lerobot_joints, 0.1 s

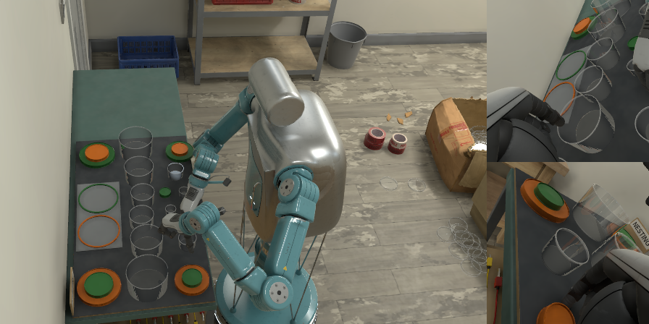R joints 43 7 -61 122 22 -93 26, 362 72 24, 1 1 -100, 64 76 1, 29, tips 15 14 125, 15 72 126, 6 44 74. L joints 46 58 -18 128 78 -86 5, 433 242 152, 0 0 -100, -71 70 0, 72, tips 15 12 123, 15 -105 124, 6 -44 74. Torso joints 268. Base. Camera 565 1296 1515, -20 -69 -69, -98 19 10
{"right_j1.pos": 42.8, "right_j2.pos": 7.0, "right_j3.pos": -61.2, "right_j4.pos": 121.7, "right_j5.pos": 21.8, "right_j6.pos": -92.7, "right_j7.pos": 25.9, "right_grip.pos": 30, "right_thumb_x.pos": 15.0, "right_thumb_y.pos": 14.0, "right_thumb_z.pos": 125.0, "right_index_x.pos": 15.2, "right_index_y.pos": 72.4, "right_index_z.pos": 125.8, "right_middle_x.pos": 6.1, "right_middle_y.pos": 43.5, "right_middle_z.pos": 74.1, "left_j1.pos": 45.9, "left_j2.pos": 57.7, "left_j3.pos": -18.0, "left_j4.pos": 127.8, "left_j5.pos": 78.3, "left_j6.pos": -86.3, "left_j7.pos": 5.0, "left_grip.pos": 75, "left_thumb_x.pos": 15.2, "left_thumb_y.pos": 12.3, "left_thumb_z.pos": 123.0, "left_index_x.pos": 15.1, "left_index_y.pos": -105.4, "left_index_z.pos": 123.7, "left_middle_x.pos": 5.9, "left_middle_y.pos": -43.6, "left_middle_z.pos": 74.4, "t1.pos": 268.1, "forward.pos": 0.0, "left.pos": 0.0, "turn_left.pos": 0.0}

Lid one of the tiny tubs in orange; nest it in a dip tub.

{"right_j1.pos": 42.5, "right_j2.pos": 7.3, "right_j3.pos": -61.3, "right_j4.pos": 121.4, "right_j5.pos": 21.3, "right_j6.pos": -91.6, "right_j7.pos": 25.8, "right_grip.pos": 13, "right_thumb_x.pos": 15.0, "right_thumb_y.pos": 24.0, "right_thumb_z.pos": 124.0, "right_index_x.pos": 15.2, "right_index_y.pos": 67.4, "right_index_z.pos": 124.8, "right_middle_x.pos": 6.1, "right_middle_y.pos": 43.9, "right_middle_z.pos": 74.8, "left_j1.pos": 45.9, "left_j2.pos": 57.7, "left_j3.pos": -18.0, "left_j4.pos": 127.7, "left_j5.pos": 78.4, "left_j6.pos": -86.3, "left_j7.pos": 4.9, "left_grip.pos": 75, "left_thumb_x.pos": 15.1, "left_thumb_y.pos": 11.9, "left_thumb_z.pos": 123.1, "left_index_x.pos": 15.0, "left_index_y.pos": -105.7, "left_index_z.pos": 124.2, "left_middle_x.pos": 5.9, "left_middle_y.pos": -43.6, "left_middle_z.pos": 74.3, "t1.pos": 267.7, "forward.pos": 0.1, "left.pos": 0.1, "turn_left.pos": 0.0}
